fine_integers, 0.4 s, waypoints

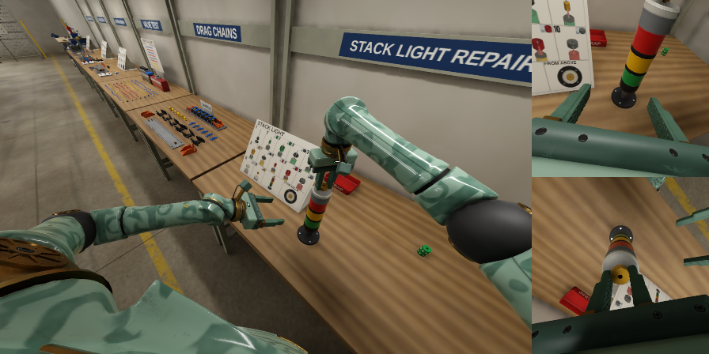R 509 21 293, 1 -1 -100, -54 84 -1, 25. L 440 149 183, 62 -66 -43, -73 -69 0, 84. Base. Camera 99 32 670, 67 29 -68, 40 -92 0
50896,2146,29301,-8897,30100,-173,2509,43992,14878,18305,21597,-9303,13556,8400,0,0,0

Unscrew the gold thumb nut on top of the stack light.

50835,2427,29352,-19985,24328,-113,41,43988,14921,18295,21591,-9296,13558,8400,-2,0,2
